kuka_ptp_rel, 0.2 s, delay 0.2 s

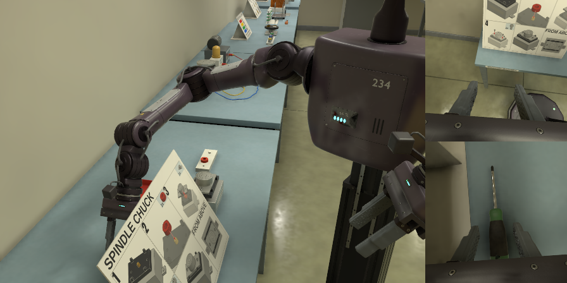R joints 25 69 -37 91 -51 -8 -114, 539 -384 64, 45 22 -87, 45 -89 0, 50. L joints 101 74 -80 131 -65 14 -82, 438 142 336, 32 -52 -79, -85 -53 0, 55. Torso joints 781. Base. Camera 953 284 741, -67 -59 -45, -66 75 0

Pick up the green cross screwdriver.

R: PTP_REL {A1 1.27, A2 -3.20, A3 -1.39, A4 -3.64, A5 0.68, A6 -0.75, A7 -2.56}
